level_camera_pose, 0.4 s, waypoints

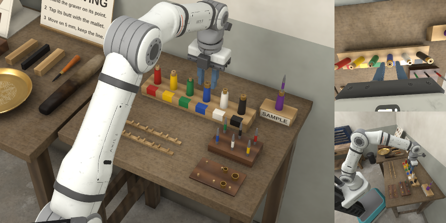R 109 933 1138, 0 100 0, 87 0 -50, 30. Base. Camera 1039, 0 68 74, 100 1 0
R527733534500600500587500450030 B500500500

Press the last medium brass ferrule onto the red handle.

R526725519500600500577500437030
